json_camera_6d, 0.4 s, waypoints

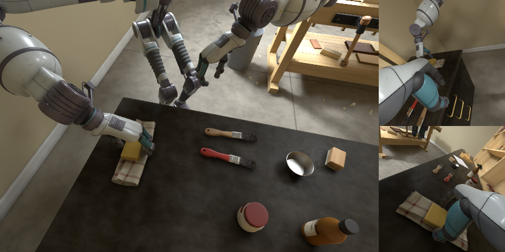R -190 67 651, -4 56 82, 99 13 -4, 70, tips 22 12 153, 30 102 155, 6 102 155. L 79 -183 709, -4 56 82, 86 -40 31, 38, tips 22 -29 153, 30 -87 155, 6 -87 155. Camera 621, 3 -57 -82
{"right": {"position": [-0.190, 0.067, 0.651], "rotation": [0.134, -0.814, 0.565, 0.990, 0.134, -0.042], "gripper": 0.070, "thumb": [0.022, 0.012, 0.153], "index": [0.030, 0.102, 0.155], "middle": [0.006, 0.102, 0.155]}, "left": {"position": [0.079, -0.183, 0.709], "rotation": [-0.505, -0.722, 0.472, 0.862, -0.400, 0.311], "gripper": 0.038, "thumb": [0.022, -0.029, 0.153], "index": [0.030, -0.087, 0.155], "middle": [0.006, -0.087, 0.155]}}

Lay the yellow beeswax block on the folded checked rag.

{"right": {"position": [-0.190, 0.063, 0.645], "rotation": [0.134, -0.814, 0.565, 0.990, 0.134, -0.042], "gripper": 0.077, "thumb": [0.022, 0.009, 0.153], "index": [0.030, 0.106, 0.155], "middle": [0.006, 0.106, 0.155]}, "left": {"position": [0.079, -0.183, 0.709], "rotation": [-0.506, -0.722, 0.472, 0.862, -0.400, 0.311], "gripper": 0.038, "thumb": [0.021, -0.029, 0.153], "index": [0.030, -0.087, 0.155], "middle": [0.006, -0.087, 0.155]}}
